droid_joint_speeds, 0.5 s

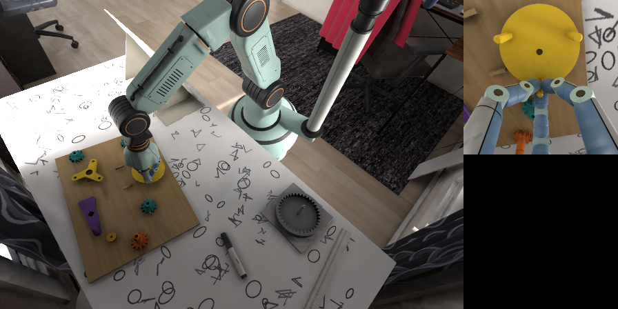R joints 18 11 104 6 51 -129, 443 -136 66, 0 0 -100, -31 95 0, 2, tips 0 -10 147, 7 4 146, -8 5 147. Torso joints 48. Base. Camera 686 252 753, -54 -26 -80, -54 84 9

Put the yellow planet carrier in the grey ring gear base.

[0.00, -0.01, -0.01, 0.00, 0.02, 0.00, 1.00, 0.000, 0.000, 0.000, 0.000, 0.001, 0.002, -0.002, -0.002, 0.001, 0.000, 0.000, 0.000, 0.000]
